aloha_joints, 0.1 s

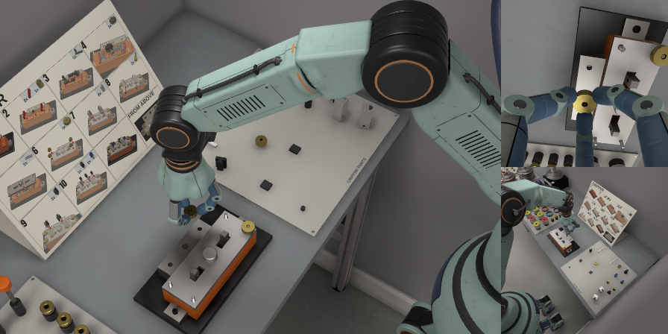R joints -24 32 88 -4 54 -133, 496 221 117, 0 0 -100, -93 36 0, 20, tips 0 -17 146, 15 9 146, -16 9 146. Torso joints 287. Base. Camera 47 704 1153, 32 -49 -81, -83 -56 0
[-0.416, 0.564, 1.533, -0.067, 0.934, -2.321, 0.14, 0.000, -0.017, 0.146, 0.015, 0.009, 0.146, -0.016, 0.009, 0.146, 0.287, 0.000, 0.000, 0.000]

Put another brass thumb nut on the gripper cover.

[-0.522, 0.589, 1.496, -0.077, 0.952, -2.618, 0.03, 0.000, -0.009, 0.143, 0.006, 0.003, 0.142, -0.006, 0.003, 0.141, 0.287, 0.000, 0.000, 0.000]
